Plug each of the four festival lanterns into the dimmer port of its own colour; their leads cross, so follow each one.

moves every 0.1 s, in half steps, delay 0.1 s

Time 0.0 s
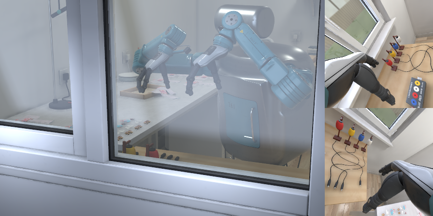C515 R491615762500600500416500446096t515488623i521606624m504606625e477601830 L532595668501600500584500555096t515512623i521394624m504394625e595590640

hold
Lm500502500
Li498500500m500519499
Li496500500m500544485
Li495500500m501556462
Lm502543456
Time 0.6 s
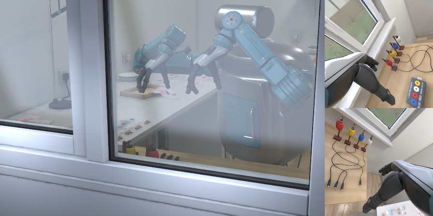C515 R491615762500600500416500446096t515488623i521606624m504606625e477601830 L532595668500600500584500555087t515512623i518395624m504426618e595590640

Li498500500m502520467
Lm501505486
Lm500502493
Li499501500m500500495
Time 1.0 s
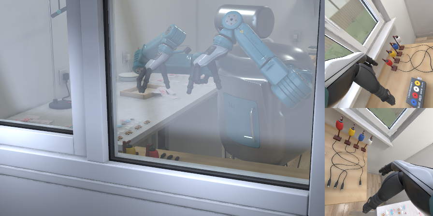C515 R491615762500600500416500446096t515488623i521606624m504606625e477601830 L532595668500600500584500555072t515512623i516395624m506457579e595590640

L496516514504506501500t500494501i499506501e510500497
L489542537513514502500t500489501i500511501e523502493
L483560554518520503500t500488501i500514501e531502492
L481566559520524502500t500487500i500513500e521512493
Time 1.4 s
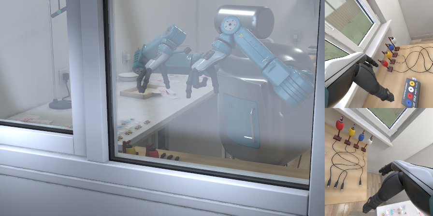C515 R491615762500600500416500446096t515488623i521606624m504606625e477602830 L530601673500600505587497549060t515504624i515404625m506456574e597590640

L481568560522524503500t500487500i500513500
L478570557522524503500t500487500i500512500
L476566558520524504500t500486500i500513500
L480566561520524502500t500488500i500512500
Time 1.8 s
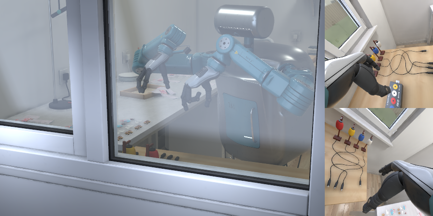C515 R491615762500600500416500446096t515488623i521606624m504606625e477601830 L526615686500598520594493532037t515489624i515420625m506456574e599596639

L480568561520522502500t500490500i500512500
L479568559522522503500t500491500i500505500
L480566557522522503500t500492500i500505500
L481566559520524504500t500497499i500506499
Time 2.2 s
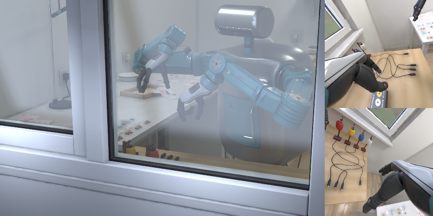C515 R491615762500600500416500446096t515488623i521606624m504606625e477601830 L522629699503594534598491515018t515477624i515431625m506457574e596607639

L485550545514518504500t501485496i502520495m500500497
L492524521507508502500t499500500i500501500m500500501
Lt501488497i502509497m500500499
Lt500505502i499490503m500500502
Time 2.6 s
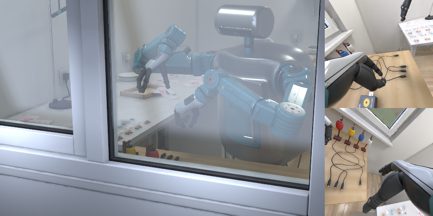C515 R491615762500600500416500446096t515488623i521606624m504606625e477601830 L519637707505591541600492504005t515469623i516441624m506457573e593615641

Lt500504501
L497506505502502499500
L491530526509510501500i499497500
L484556547515518501500
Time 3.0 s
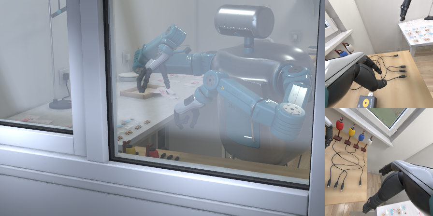C515 R491615762500600500416500446096t515488623i521606624m504606625e477601830 L519638708506591542600492503012t515472624i516434626m506457575e593616642

L479568559520522502500
L477568560520522504500
L476566558520522504500
L478566557520522504500
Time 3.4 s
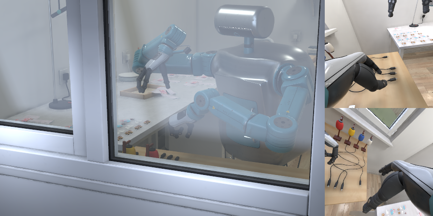C515 R491615762500600500416500446096t515488623i521606624m504606625e477601830 L515652720512584552599495486013t515473624i515434625m506457575e590627646

L476568558520524502500
L479562553518520503500
L487538531511512503500
hold
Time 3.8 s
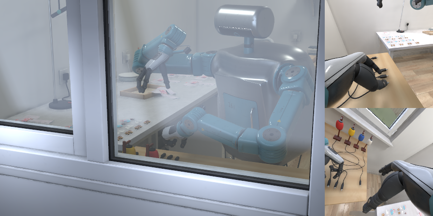C515 R491615762500600500416500446096t515488623i521606624m504606625e477601830 L511664732519577561596499471013t515473624i515434625m506456575e585638654

L500500500
L500500500
hold
L501516502
L501540504
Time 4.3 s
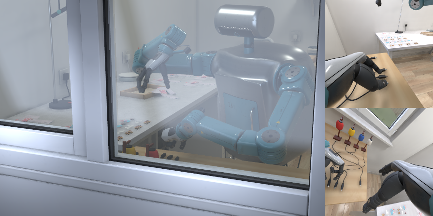C515 R491615762500600500416500446096t515488623i521606624m504606625e477601830 L510665732519577561595500470013t515473624i515434625m506457575e584639655

L501548504
L499538503
L500528500
L500524500
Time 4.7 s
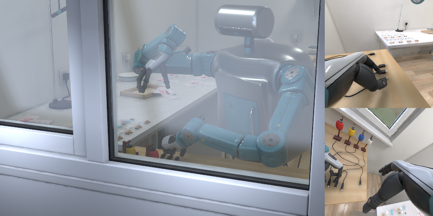C515 R491615762500600500416500446096t515488623i521606624m504606625e477601830 L510673733519577561595500470013t515473624i515434625m506457575e586643657

L500518500
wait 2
L502504499
L502506499
Lt499500500i500499500
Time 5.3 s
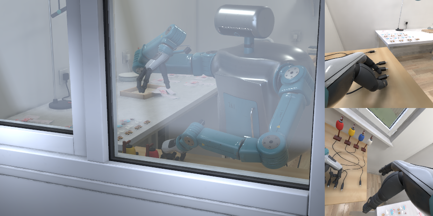C515 R491615762500600500416500446096t515488623i521606624m504606625e477601830 L510676733519577561595500470013t516473624i515434625m506457575e586644658

L502506499t498500501
hold
Lt498500500
Lt499495499i500506499m500500498
Lt499491498i501510498m500500497
Li501509498
Lt499493498m500500497
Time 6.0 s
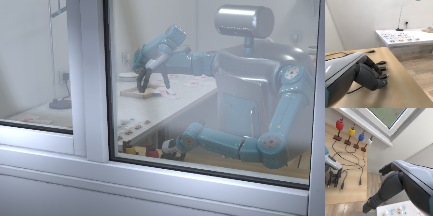C515 R491615762500600500416500446096t515488623i521606624m504606625e477601830 L511676733519577561595500470007t517470624i516438624m506456573e586644658

Lt498496499i500503500m500500497
Lt498497499i500502500m500500497
Lm500500497
Lt498496499i500503499m500500497
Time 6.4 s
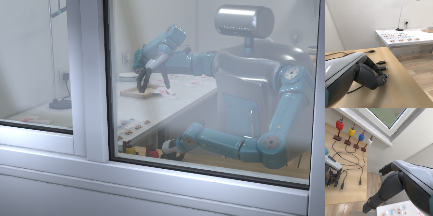C515 R491615762500600500416500446096t515488623i521606624m504606625e477601830 L511677733519577561595500470001t517465623i516442624m506456569e587644658

Lt499493498i501505498m500500497
Lt500486495i502513495m500500497
Lt501479492i504519492
Lm500499498
Lt500479492i501519492m500499498
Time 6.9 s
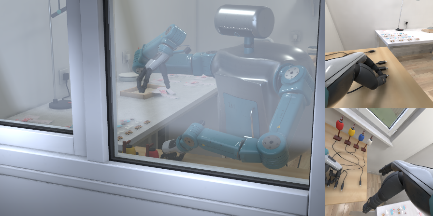C515 R491615762500600500416500446096t515488623i521606624m504606625e477601830 L511677733519577561595500470000t518464623i519444624m507456565e587644658

L500494500t501479492
L499488498t501483493i492511495
L500486500t502492497i493504498
L498478501t503498500i495503499m500500501
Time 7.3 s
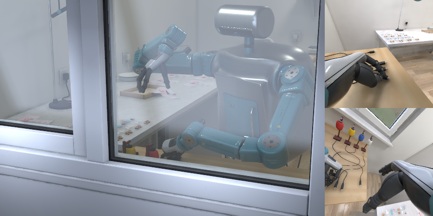C515 R491615762500600500416500446096t515488623i521606624m504606625e477601830 L511675733519577561595500470000t514451619i523454621m506455563e586644658

L499464498t505512506i497489504m500501511
L499456498t506508506i498493505
L499468498t506506505i498494504
L500486500t506501503i500500502
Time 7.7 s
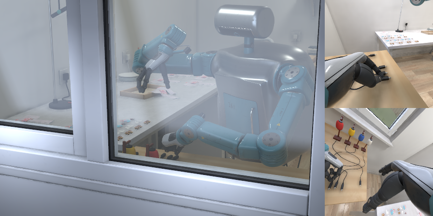C515 R491615762500600500416500446096t515488623i521606624m504606625e477601830 L511669733519577561595500470000t509457622i517448624m507457571e585641656

Lt502494499i501507498
Lt502484494i503517493m500500497
Lt504475488i505526487
Lt503479491i503517493
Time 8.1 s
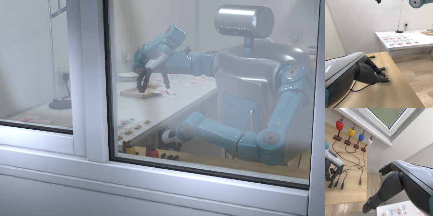C515 R491615762500600500416500446096t515488623i521606624m504606625e477601830 L511667733519577561595500470000t514458625i517448626m506456574e585641656

Lt502493498i501503499
Lt501520504i499480504m500500501
Lt498544502i498458501m500500503
Lt501553499i498454499
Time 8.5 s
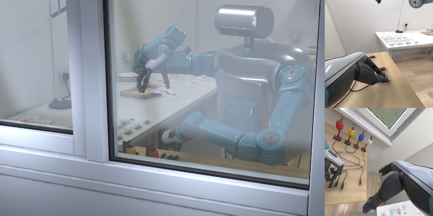C515 R491615762500600500416500446096t515488623i521606624m504606625e477601830 L511667733519577561595500470001t514464626i516439628m506456572e585641656

Lt502537497
Lt502521496i500482496
hold
hold
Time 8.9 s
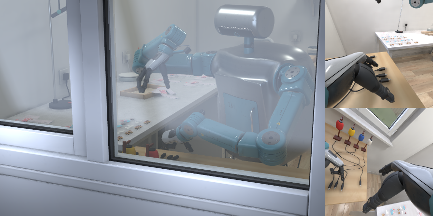C515 R491615762500600500416500446096t515488623i521606624m504606625e477601830 L511667733519577561595500470068t515510624i515398625m506456574e585641656

hold
L499500503496504501500t500493501i500504501
L499502504492506502500t500487501i500510501
L498502507490508503500t500485500i500512501
